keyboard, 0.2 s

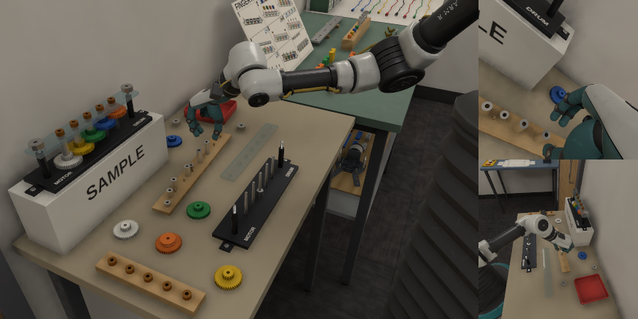R -79 535 840, 0 100 0, -88 0 47, 32, tips 15 23 124, 24 70 125, 6 70 125, -10 40 66, -21 39 60. Base. Camera 608, 0 59 81, 100 0 0

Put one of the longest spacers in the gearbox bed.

> f6
